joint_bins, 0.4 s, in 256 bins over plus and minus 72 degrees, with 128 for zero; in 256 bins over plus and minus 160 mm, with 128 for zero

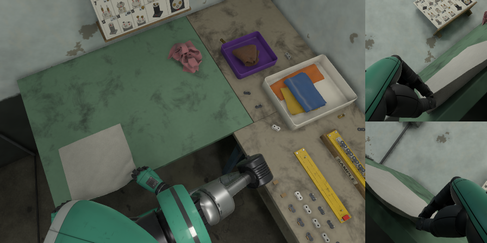R joints 24 70 -93 128 -83 -53 122, 302 -108 855, 61 34 -72, 63 34 70, 0, tips 15 38 126, 17 51 125, 6 44 66, -10 42 59, -21 41 54. L joints -39 62 -24 128 -104 -30 134, 304 150 856, 61 -33 -72, -64 34 -69, 0, tips 15 -39 126, 17 -52 126, 6 -44 67, -10 -41 60, -21 -40 54. Torso joints 311. Base. Camera -18 -180 2042, 35 -17 -92, -44 -90 0

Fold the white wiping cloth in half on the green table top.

139 133 137 144 179 136 95 0 128 126 128 127 130 129 128 128 129 128 128 127 129 128 128 141 139 130 145 217 127 59 1 128 125 128 128 130 127 128 128 127 128 127 127 128 128 127 129 128 128 128
